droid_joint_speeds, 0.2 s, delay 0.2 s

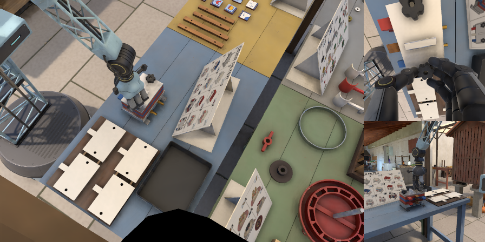R joints -19 39 -3 106 3 35 32, 682 180 140, 0 -1 -100, 95 -31 1, 33, tips 0 -26 175, 30 17 175, 0 31 179, -30 17 175. Torso joints 580. Base. Camera 1105 -264 1222, -16 38 -91, 89 45 3

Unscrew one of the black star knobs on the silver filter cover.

[0.39, 0.02, 0.50, 0.01, -0.55, 0.03, -1.50, 0.88, 0.000, -0.007, 0.003, 0.000, 0.005, 0.001, 0.000, 0.008, 0.001, 0.000, 0.005, 0.001, 0.000, 0.000, 0.000, 0.00]
